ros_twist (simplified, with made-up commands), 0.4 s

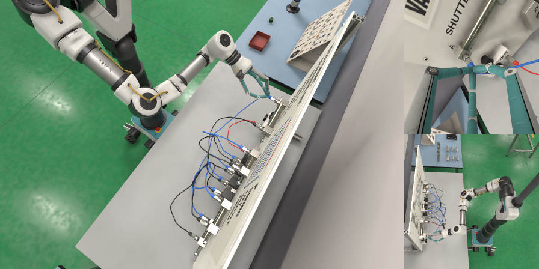R 646 190 284, 84 10 -54, -54 -7 -84, 0, tips 0 -1 196, 5 6 197, -5 5 198. Base. Camera 709 -396 1038, -22 33 -92, 81 59 2

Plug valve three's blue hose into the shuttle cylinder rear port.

twist: {linear: {x: 0.008, y: -0.001, z: 0.003}, angular: {x: 0.00, y: 0.00, z: 0.00}}
gripper: {position: 0.017}
thumb: {thumb_x: 0.000, thumb_y: 0.000, thumb_z: 0.000}
index: {index_x: 0.000, index_y: 0.000, index_z: 0.000}
middle: {middle_x: 0.000, middle_y: 0.000, middle_z: 0.000}
cmd_vel: {linear: {x: 0.000, y: 0.000}, angular: {z: 0.000}}
